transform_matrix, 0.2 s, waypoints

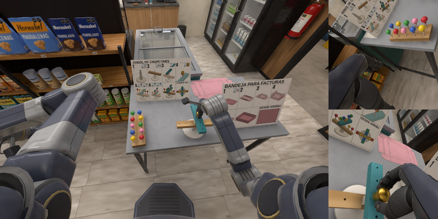R 488 -190 994, 0 1 -100, 96 -29 0, 20, tips 14 28 124, 24 62 126, 6 64 125, -10 43 56, -22 42 51. L 335 438 1023, -1 0 -100, -84 55 1, 96, tips 15 12 123, 21 -106 124, 4 -106 125, -13 -107 122, -28 -104 102. Base. Head 0 52. Camera 109 0 1521, 61 0 -79, 0 -100 0
right matrix: 0.286 0.958 0.000 0.488 0.958 -0.286 0.011 -0.190 0.011 -0.003 -1.000 0.994; gripper: 0.020; thumb: 0.014 0.028 0.124; index: 0.024 0.062 0.126; middle: 0.006 0.064 0.125; ring: -0.010 0.043 0.056; little: -0.022 0.042 0.051
left matrix: -0.550 -0.835 -0.006 0.335 -0.835 0.550 0.002 0.438 0.002 0.006 -1.000 1.023; gripper: 0.096; thumb: 0.015 0.012 0.123; index: 0.021 -0.106 0.124; middle: 0.004 -0.106 0.125; ring: -0.013 -0.107 0.122; little: -0.028 -0.104 0.102
base: 0.000 0.000 0.000
head: 0.001 0.908

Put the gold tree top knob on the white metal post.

right matrix: 0.721 0.693 0.002 0.487 0.693 -0.721 0.002 -0.187 0.003 0.000 -1.000 0.993; gripper: 0.005; thumb: 0.019 0.050 0.117; index: 0.022 0.049 0.121; middle: 0.006 0.056 0.122; ring: -0.010 0.043 0.055
left matrix: -0.542 -0.841 -0.005 0.335 -0.841 0.542 -0.004 0.438 0.006 0.002 -1.000 1.023
